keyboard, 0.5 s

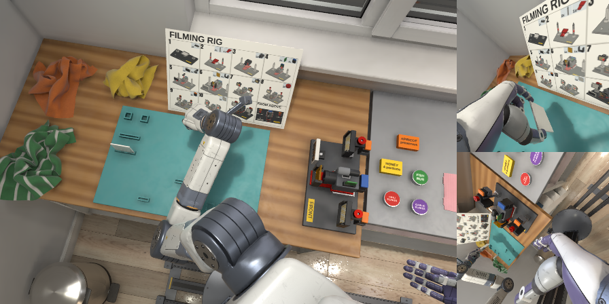R 456 860 -13, -94 -4 33, 4 97 24, 96, tips 15 -12 123, 21 106 124, 4 106 125, -13 107 122, -28 104 102. L -79 976 409, -1 100 0, 70 1 -71, 41, tips 15 -8 125, 15 -83 125, 7 -45 63, -10 -43 56, -22 -42 50. Base. Camera 1139, 0 95 31, 100 0 0

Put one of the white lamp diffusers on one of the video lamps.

L> d116 r19 s12 e15 x15
